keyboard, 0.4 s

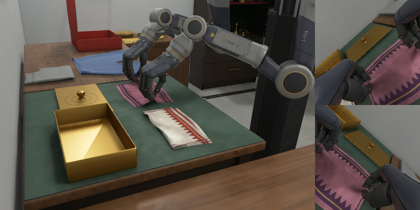R -73 331 975, 0 100 -6, -84 -3 -54, 0, tips 16 42 123, 22 54 125, 4 54 124, -12 50 122, -28 52 109. L -11 332 824, -4 100 5, 97 3 23, 0, tips 15 -44 121, 20 -57 124, 4 -56 123, -13 -54 122, -28 -56 109. Base. Camera 359, 1 41 91, 100 -1 0

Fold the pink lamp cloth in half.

R> d10 r28 w4 i1 l1 middle 1 -1 0 ring 0 -2 0 L> d8 r30 w5 l1
